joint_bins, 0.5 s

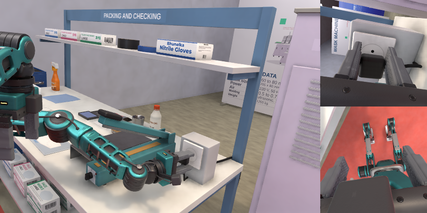R joints 116 8 -73 87 -63 110 -92, 346 26 228, 0 0 -100, 0 -100 0, 94. L joints 92 6 -120 41 18 -68 -161, 775 238 102, 81 59 -1, -1 -1 -100, 40. Torso joints 80. Camera 622 -464 482, 6 96 -27, 99 -3 10

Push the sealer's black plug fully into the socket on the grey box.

128 128 128 128 128 128 128 255 129 133 132 127 132 142 124 72 128
